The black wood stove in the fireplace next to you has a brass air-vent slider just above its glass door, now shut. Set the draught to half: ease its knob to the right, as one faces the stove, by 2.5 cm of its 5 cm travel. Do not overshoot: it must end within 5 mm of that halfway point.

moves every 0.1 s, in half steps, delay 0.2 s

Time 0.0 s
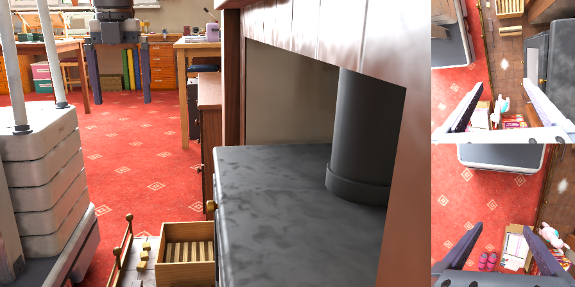C518 R325550344500600500600500504080e295429378 L454532416500600500600500504080e394425415

hold
L502502499499498498500
L504506495499492496500
L508516490498484489500
L510526483496476483500
L514534478494468477500
L516538477492462474500
L516538477491460472500
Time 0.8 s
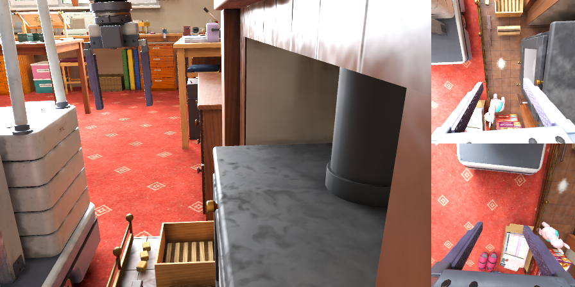C518 R325550344500600500600500504080e295429378 L455534414505600499599495512080e394425414

L515536476491460472500
L516536474489460473500
L518538476489462473500
L519538478487462473500
L519536478484462472500
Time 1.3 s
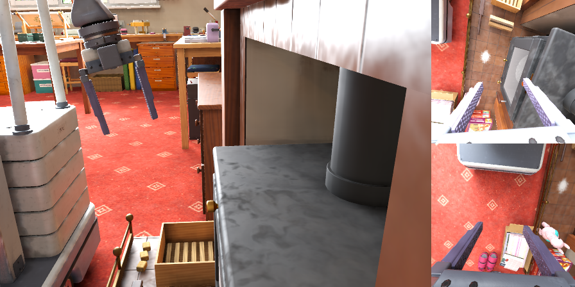C518 R325550344500600500600500504080e295429378 L458542409525597497589478540080e394425413

L519534478482462473500
L519534478482462473500
L520532477482464473500
L520534477479464473500
L523534477478466474500
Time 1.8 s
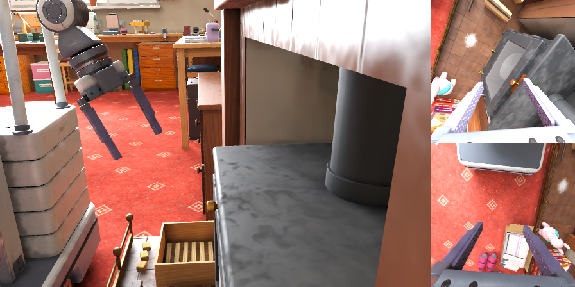C518 R325550344500600500600500504080e295429378 L462550405544590497569469565080e399428410

L524534479477466472500
L527534479477466472500
L527534482477468472500
L527534482475468471500
L528532481474470472500
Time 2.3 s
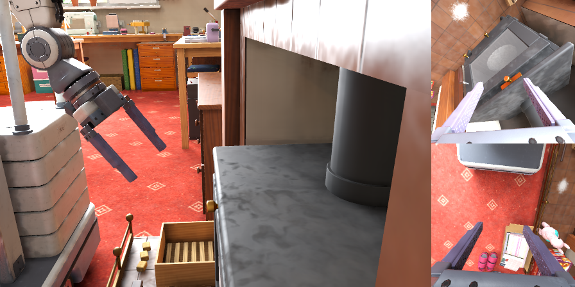C518 R325550344500600500600500504080e295429378 L467557400561579497543470585080e410436405

L529530483473470470500
L530528487473472470500
L528526488474474469500
L529524493473474467500
L527520494474476469500
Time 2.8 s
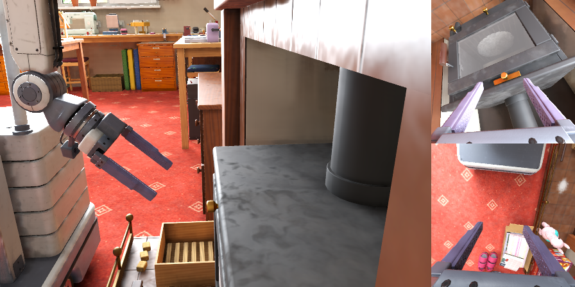C518 R325550344500600500600500504080e295429378 L473564396576564499518481597080e422450398

L523518499477480470500
L519512499482484476500
L513508501488490482500
L508504502492494488500
L504502502
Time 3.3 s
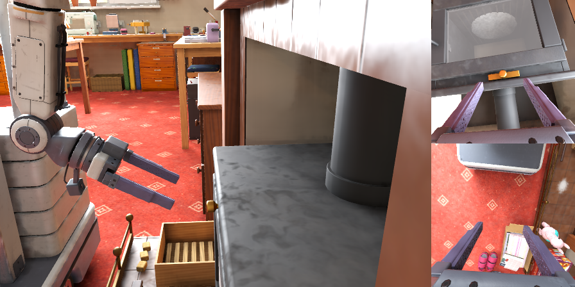C518 R325550344500600500600500504080e295429378 L479569395589546503498497600080e431467391

hold
hold
L503500501500500500493
L514506500
L529512500500500500480
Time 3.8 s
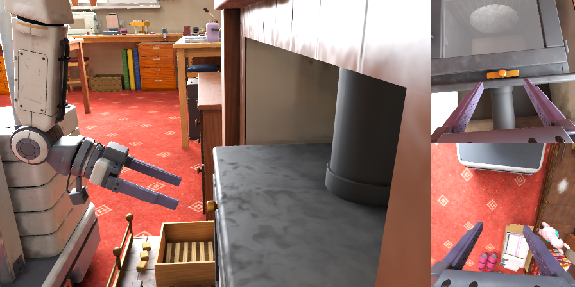C518 R325550344500600500600500504080e295429378 L480569396591542504496500600080e431469390

L548524499
L562534499500500500489
L567536498
L562534499500500500496
L549524501
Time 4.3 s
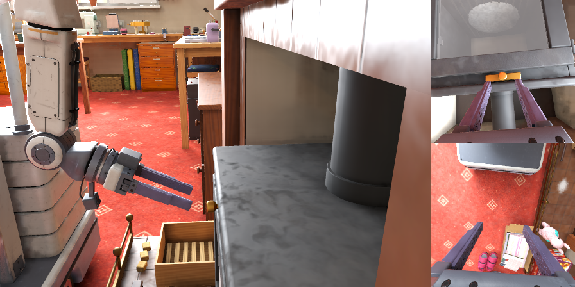C518 R325550344500600500600500504080e295429378 L487572395591542504496500600048e433472392

L533518502
L518508502
hold
L503500501
L500500500500500500460
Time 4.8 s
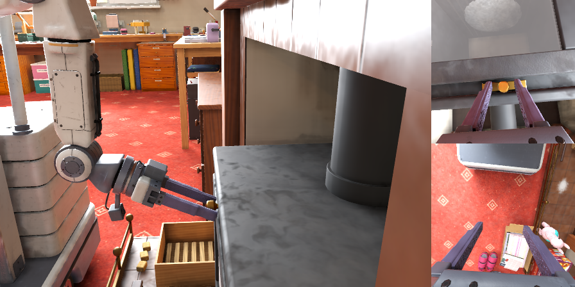C518 R325550344500600500600500504080e295429378 L497578396591542504496500600044e435477394

L500500500500500500460
L500500500500500500473
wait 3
L501500497
L500500493
L501498487
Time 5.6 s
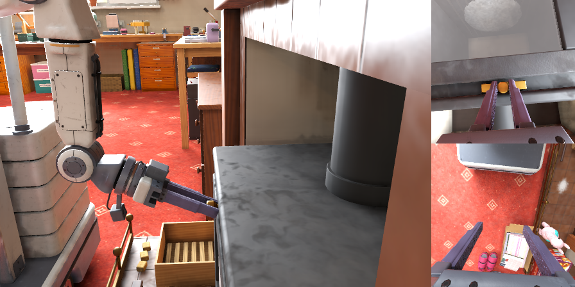C518 R325550344500600500600500504080e295429378 L497578396591542504496500600021e435477394

L500498483
L500498478
L502500477
L500500478
L499500481
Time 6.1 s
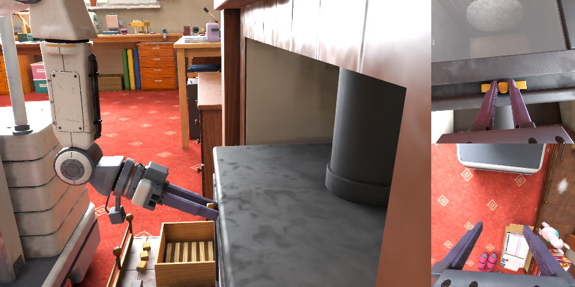C518 R325550344500600500600500504080e295429378 L497578393591542504496500600021e435477392

L500500486
L500500490
hold
hold
hold
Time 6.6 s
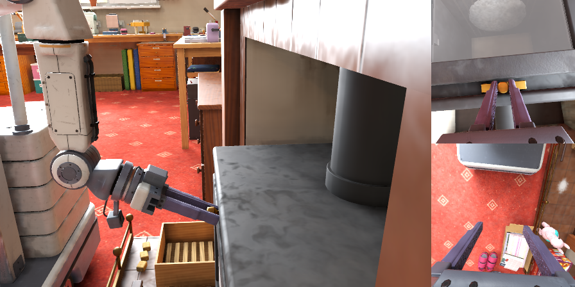C518 R325550344500600500600500504080e295429378 L497578390591542504496500600021e434478389

L499500498500500500523
hold
hold
hold
L498498501498500501505
L486492500
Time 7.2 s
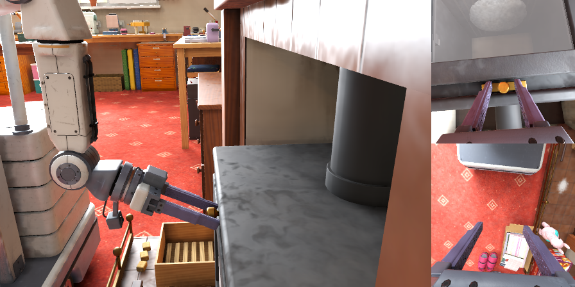C518 R325550344500600500600500504080e295429378 L497578389591542504496500600044e434478388

L468482500500500500513
L435466500
L407452502500500500513
L392444501
L390444497500500500505
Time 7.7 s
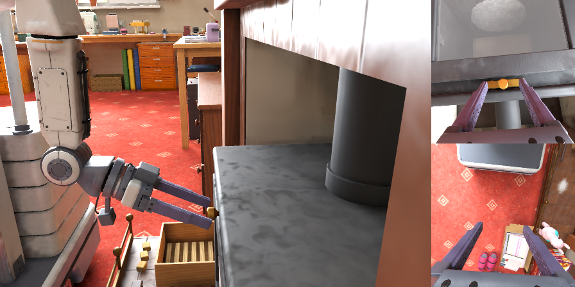C518 R325550344500600500600500504080e295429378 L492575389590543504496500600062e432475387

L407454495
L430466497
L460482498
L482492498
hold
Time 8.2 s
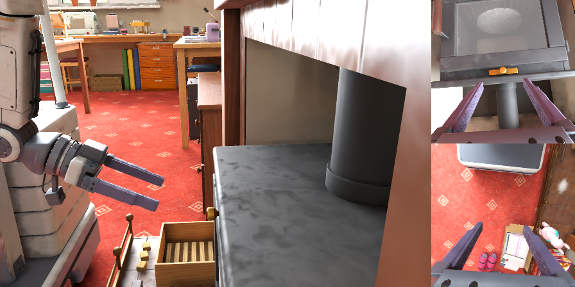C518 R325550344500600500600500504080e295429378 L471565389590543504496500600080e425465380

hold
hold
hold
hold
hold
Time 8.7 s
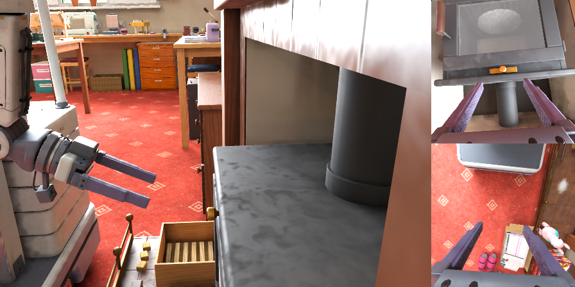C518 R325550344500600500600500504080e295429378 L469564388590543504496500600080e425465379

hold
hold
hold
hold
hold
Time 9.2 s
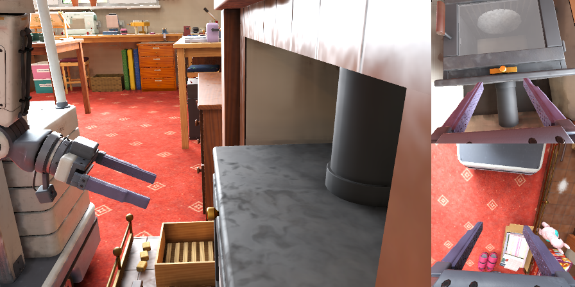C518 R325550344500600500600500504080e295429378 L469564388590543504496500600080e425465379

done
